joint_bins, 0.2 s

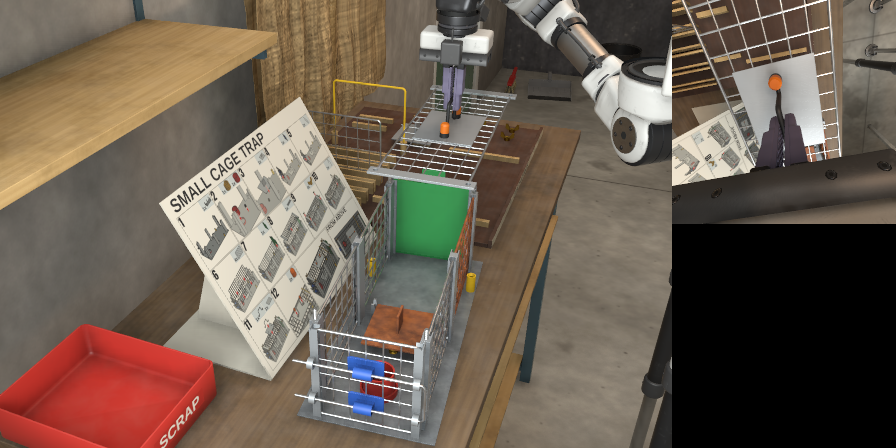R joints 49 109 -55 119 -55 108 -12, 558 96 276, 0 1 -100, -100 -5 0, 4. Torso joints 573. Base. Camera 258 1240 732, 36 -78 -51, -91 -40 -2

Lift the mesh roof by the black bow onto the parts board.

149 128 130 131 130 128 112 0 127 128 128 128
